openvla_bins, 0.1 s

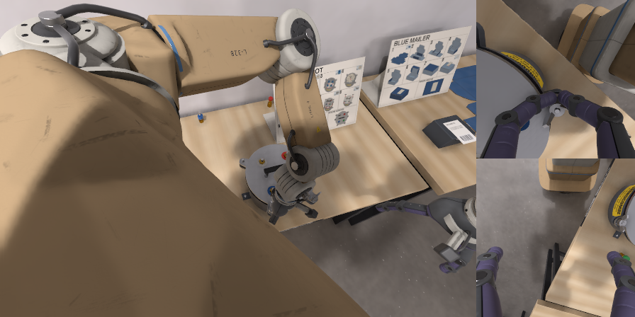R 366 161 431, 0 50 87, -57 -71 41, 126, tips 0 -74 146, 0 74 147. L 123 165 640, 2 50 86, -52 74 -42, 1, tips 0 11 145, 0 -6 144. Base. Head 55 60. Camera 804, -1 -50 -87

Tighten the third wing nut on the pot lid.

128 128 128 128 128 128 255 128 128 128 128 128 128 128 128 128 128 128 128 33 128 129 128 128 128 128 128 128 128 128 128
